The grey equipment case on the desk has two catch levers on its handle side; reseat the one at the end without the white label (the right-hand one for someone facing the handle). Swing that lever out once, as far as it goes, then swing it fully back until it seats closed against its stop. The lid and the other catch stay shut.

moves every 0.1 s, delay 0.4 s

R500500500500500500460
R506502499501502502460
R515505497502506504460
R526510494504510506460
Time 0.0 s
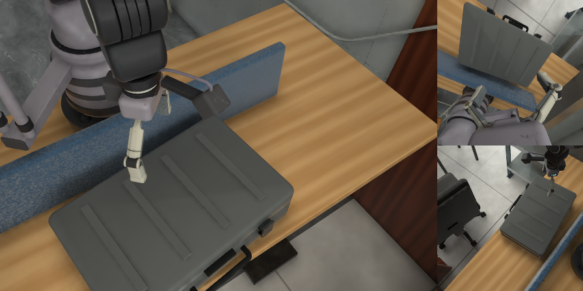C554 R481597321500600500481500402092

R536515491505512508500
R543521490505513509500
R545526490505513508500
R545530491505514508500
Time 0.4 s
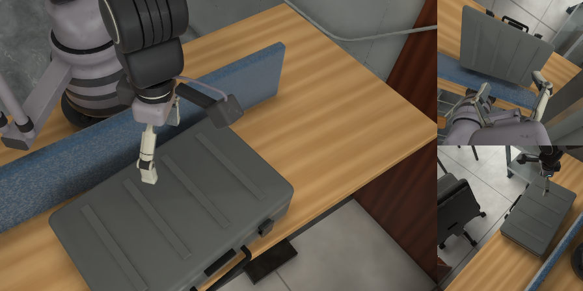C554 R486599320495600503473502404069

R543532492505514508500
R540535493505513509500
R538537494505513509500
R534541496505514508500
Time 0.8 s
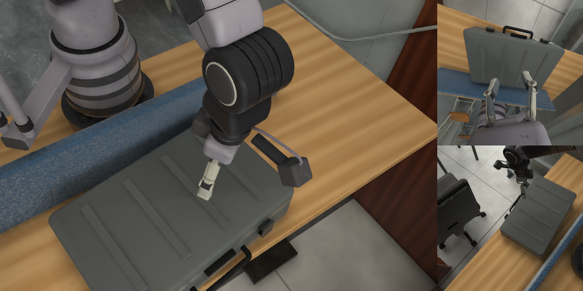C554 R505609316484598513455504411046

R529545499505514508500
R520542502505512508500
R511534504504511507500
R503521504503509505500
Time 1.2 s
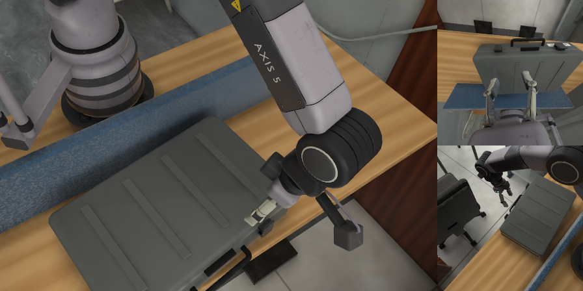C554 R521625314475594524438503422046

R499512503502505503500
R499506502501503501500
R499503501
hold
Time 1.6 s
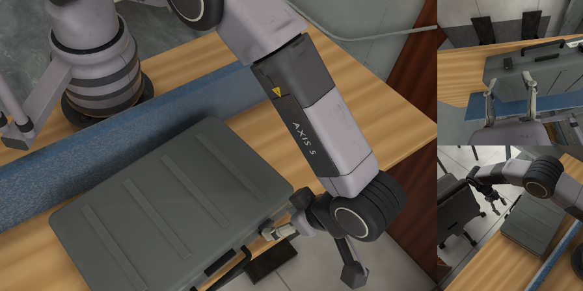C554 R526639315470589534426500433046

R500500500
hold
hold
R500501500
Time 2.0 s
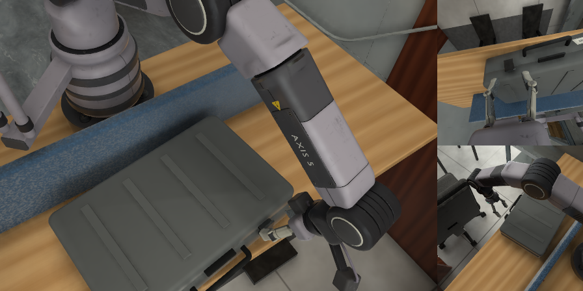C554 R526641315470588536424500435046

R499507501500500501500
R498513503500500501490
R497517506
R496517507
R496513505
R497507502
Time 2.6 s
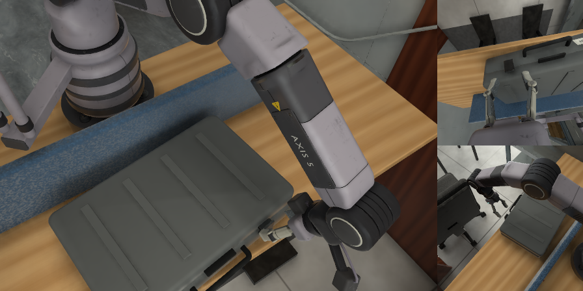C554 R525643316469588536424500435046

R498503501
hold
hold
R501500500500500500486
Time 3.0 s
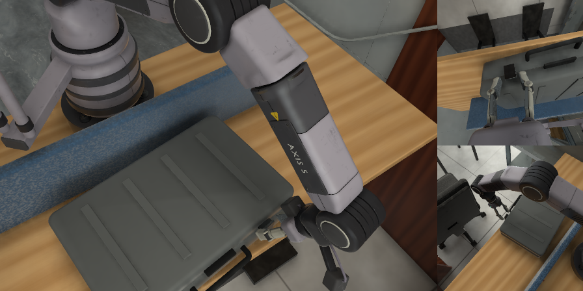C554 R524648318469588536424500435036

hold
R500500500
hold
hold
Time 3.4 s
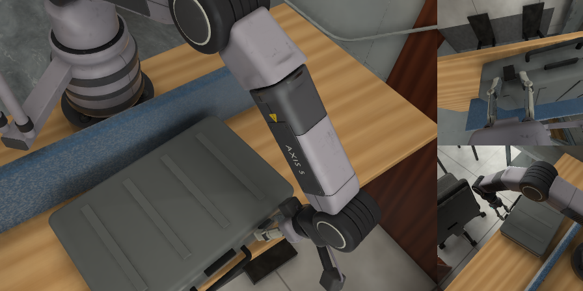C554 R524649318469588536424500435036

hold
R501501498501500501500
R503502496502500502500
R505504494503500502500
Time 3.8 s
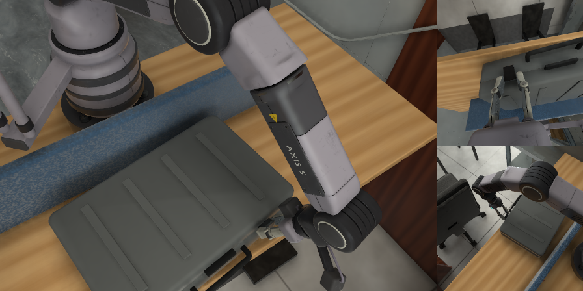C554 R524649318469588536424500435024

R506506493504500503500
R507509492504500503500
R506511493504500504500
R505512495504500504500
R504513496504500504500
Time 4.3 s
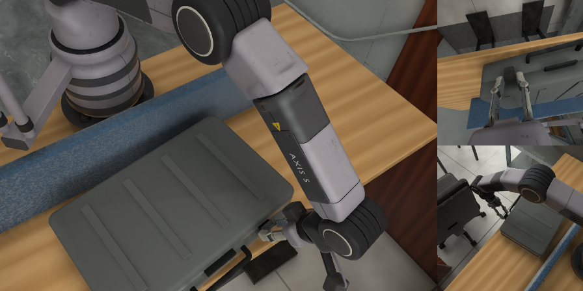C554 R525650317467586539424500435024

R502513498504499503500
R501512500504500502500
R500509501503500502500
R499507501502500502500
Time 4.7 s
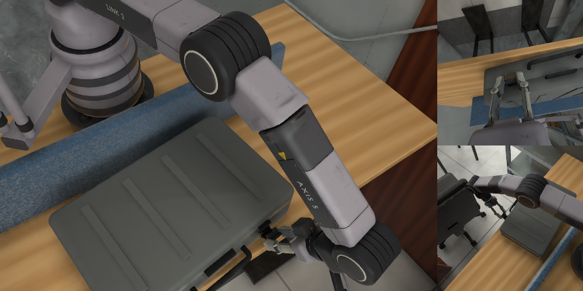C554 R527654314462582544424499435024

hold
hold
hold
R500500501499500499500
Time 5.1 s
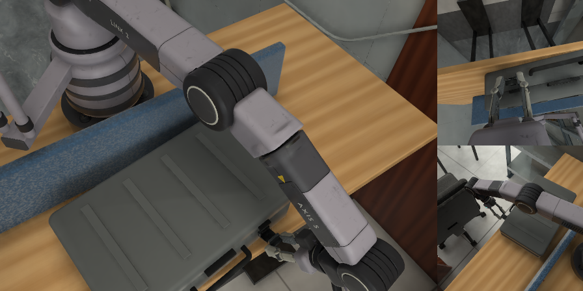C554 R528657313459578547424500435024

R500496501498500498500
R499491502496500497500
R498486503495500496500
R496485504495500496500
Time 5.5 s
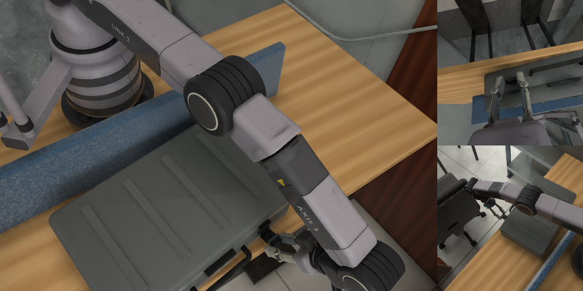C554 R528658313459578548424500435024

R495486506496500496500
R494488507496500496500
R493490508496500496500
R494493507496500497500
